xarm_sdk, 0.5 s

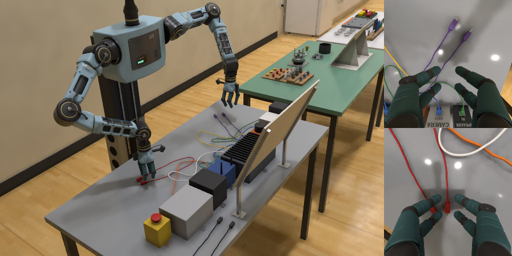R 286 -245 47, 0 0 -100, 86 -51 0, 22, tips 18 -19 131, 19 19 131, -19 19 131, -19 -19 131. L 298 418 121, 0 0 -100, -1 100 0, 25, tips 19 21 131, 19 -21 131, -19 -21 131, -19 21 131. Base. Camera 1325 -1191 1051, -55 68 -49, 79 61 -6
right.set_servo_cartesian([286.3, -245.0, 47.4, -179.8, 0.2, 59.4])
right.set_gripper_position(169)
right.move_thumb(18.3, -19.2, 131.2)
right.move_index(18.6, 19.2, 131.1)
right.move_middle(-18.6, 19.4, 131.1)
right.move_ring(-18.6, -19.4, 130.8)
left.set_servo_cartesian([298.4, 418.2, 121.1, -180.0, 0.0, -179.6])
left.set_gripper_position(192)
left.move_thumb(18.7, 20.6, 131.1)
left.move_index(18.6, -20.8, 131.0)
left.move_middle(-18.6, -20.8, 130.9)
left.move_ring(-18.6, 21.0, 131.3)
base.move(0.0, 0.0, 0.0)

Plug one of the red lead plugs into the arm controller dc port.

right.set_servo_cartesian([285.3, -245.0, 13.6, -180.3, 0.0, 58.9])
right.set_gripper_position(88)
right.move_thumb(18.3, -14.1, 131.2)
right.move_index(18.6, 13.0, 130.9)
right.move_middle(-18.6, 13.1, 130.9)
right.move_ring(-18.6, -14.2, 130.6)
left.move_thumb(18.9, 20.8, 131.1)
left.move_index(18.6, -21.4, 131.0)
left.move_middle(-18.6, -20.9, 130.9)
left.move_ring(-18.6, 21.3, 131.2)
base.move(0.0, 0.2, 0.0)
